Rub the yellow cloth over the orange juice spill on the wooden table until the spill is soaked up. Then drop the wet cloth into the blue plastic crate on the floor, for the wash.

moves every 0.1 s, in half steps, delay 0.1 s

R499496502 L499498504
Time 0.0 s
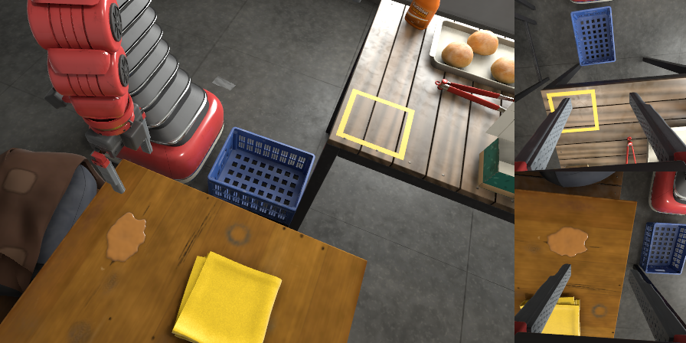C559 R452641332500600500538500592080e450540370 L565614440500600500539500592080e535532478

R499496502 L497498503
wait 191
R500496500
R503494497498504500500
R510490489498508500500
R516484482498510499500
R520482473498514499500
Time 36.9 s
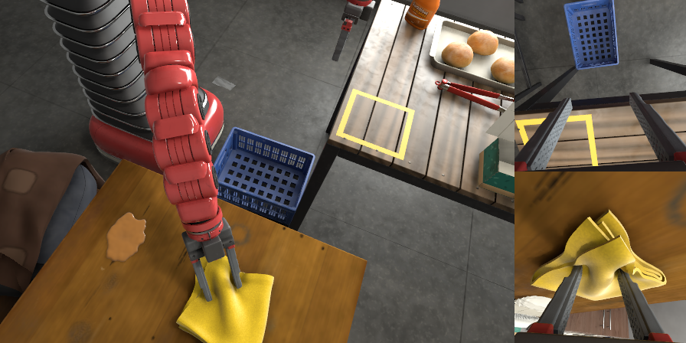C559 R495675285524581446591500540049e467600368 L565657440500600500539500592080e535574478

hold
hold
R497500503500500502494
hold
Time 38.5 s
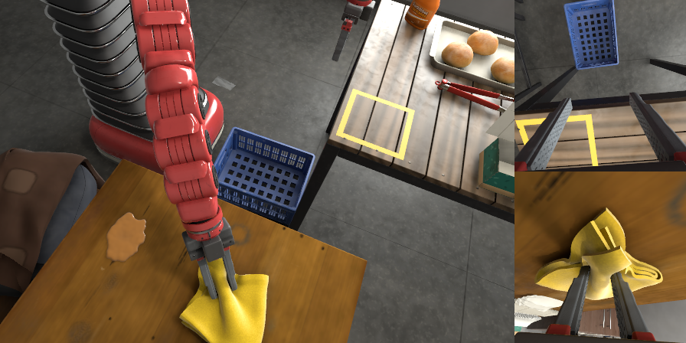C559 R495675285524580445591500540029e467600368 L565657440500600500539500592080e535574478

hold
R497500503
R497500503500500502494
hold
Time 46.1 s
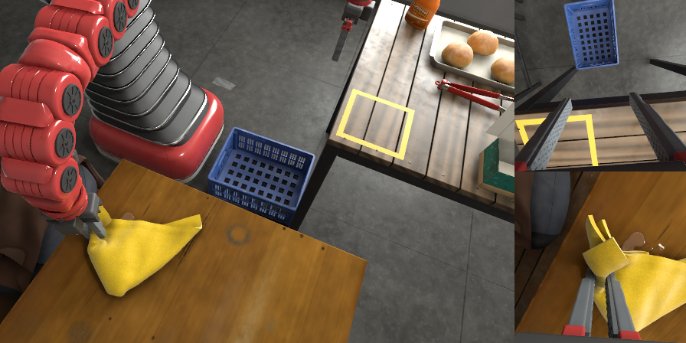C559 R430673312501600500600500508012e437590360 L565657440500600500539500592080e535574478

R561496522500488500500
R565496523500486500500
R561498524500486500500
R553498524500488500500
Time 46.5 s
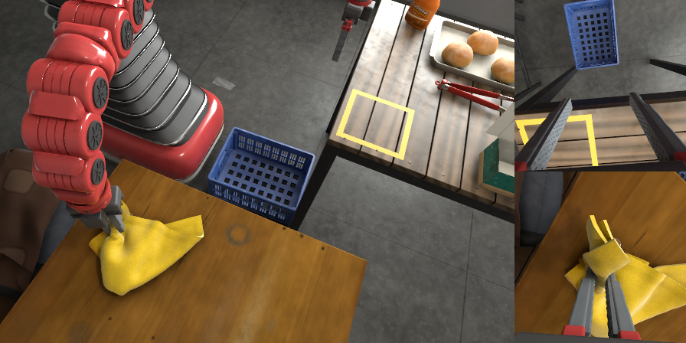C559 R440673315500600500599500514012e445589363 L566657440500600500539500592080e535574478

R541498523502492500500
R524498521504494499500
R502498516504498501500
R484498512
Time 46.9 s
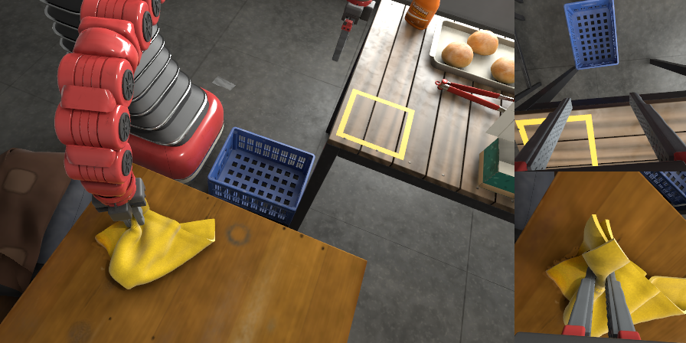C559 R448673319500600501598500520012e451589366 L566657440500600500539500592080e535574478

R465498508502504501500
R452496505502508500500
R439496504504512501500
R435498505504514501500
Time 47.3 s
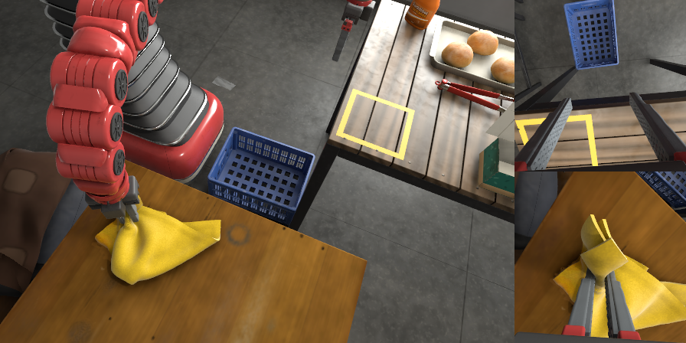C559 R443673321500600502598500517012e448589366 L566657440500600500539500592080e535574478

R436500507502514501500
R445498509502512500500
R458496512502510501500
R472496513504506501500
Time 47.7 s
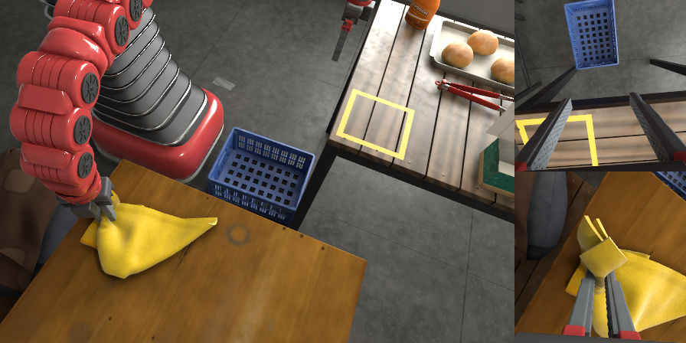C559 R433674321500600504599500510012e441589365 L565657440500600500539500592080e535574478

R492496510
R508496508502500500500
R529494509500496500500
R544494512500492500500
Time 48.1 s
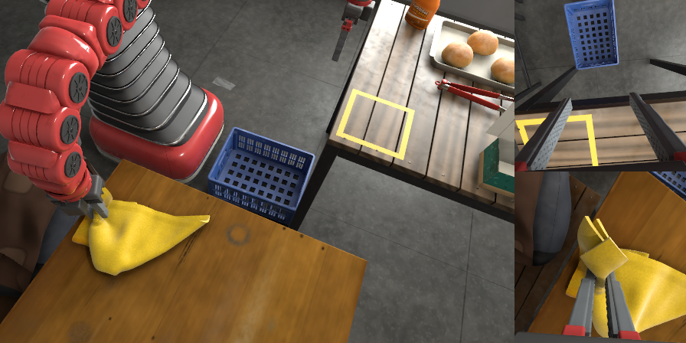C559 R430673323500600506600500508012e440589365 L565657440500600500539500592080e535574478

R555494514500488500500
R557496515502488500500
R557498515502488500500
R553498514502488500500
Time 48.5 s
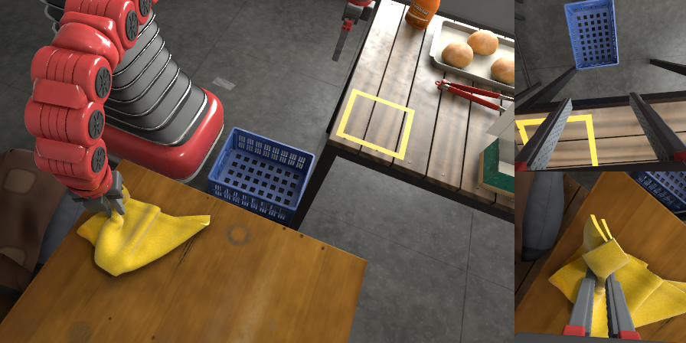C559 R439673325499600506599500514012e446589367 L566657440500600500539500592080e535574478

R540498513500490500500
R527498510500494500500
R514498507500496500500
Re503496495
